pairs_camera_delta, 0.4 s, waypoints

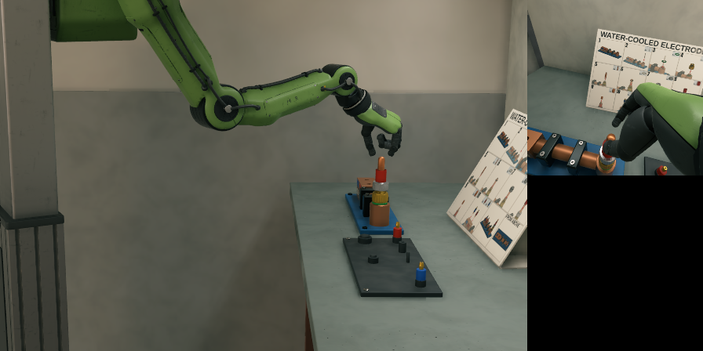R 270 -57 2003, 3 80 61, 100 2 -8, 15, tips 15 26 124, 15 68 125, 7 44 74, -10 40 66. Base. Camera 560, 1 -98 -22

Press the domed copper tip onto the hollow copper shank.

position x=+0 y=+6 z=+1 rotation rx=-0.1 ry=+0.1 rz=+0.0 grip=+2 thumb thumb_x=+0 thumb_y=-2 thumb_z=+0 index index_x=+0 index_y=+1 index_z=+0 middle middle_x=+0 middle_y=+0 middle_z=+0 ring ring_x=+0 ring_y=+0 ring_z=+0 | base forward=+0 left=+0 turn_left=+0.0
